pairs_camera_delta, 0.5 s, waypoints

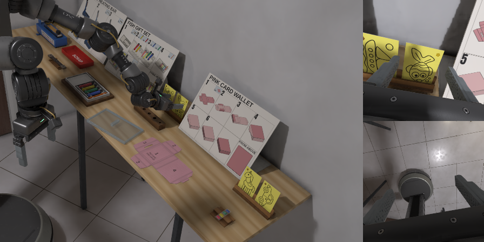R -393 76 1154, -12 79 60, -39 52 -76, 110. L -33 -93 1981, 67 1 74, 63 52 -57, 85. Base. Camera 1226, 11 -79 -60

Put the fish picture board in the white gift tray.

R: position x=+0 y=+0 z=+0 | L: position x=+27 y=+1 z=+30 rotation rx=+0.3 ry=+0.2 rz=-0.4 | base forward=+0 left=+0 turn_left=+0.0
